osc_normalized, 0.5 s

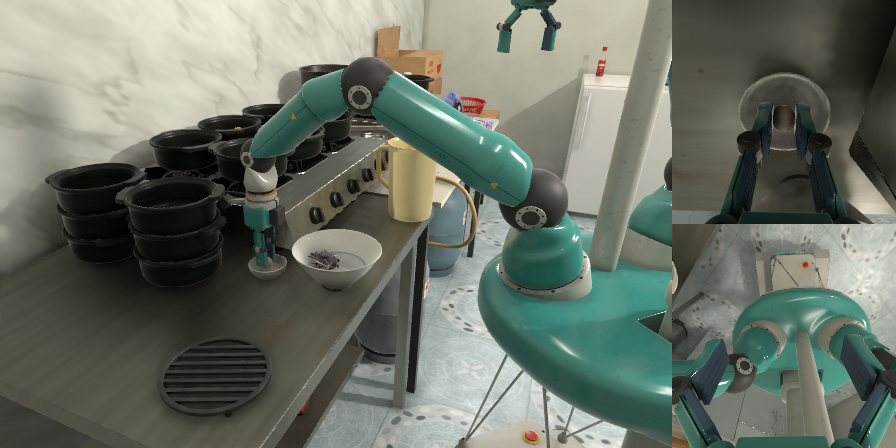R 299 56 463, 0 0 -100, 0 -100 0, 96. L 404 590 43, 0 0 -100, 70 -71 0, 19. Camera -548 777 566, 85 -32 -42, -35 -94 0

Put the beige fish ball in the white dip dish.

[0.000, 0.000, 0.000, 0.000, 0.000, 0.000, -1.00, 0.004, -0.005, -0.077, 0.000, 0.000, 0.000, 0.65]
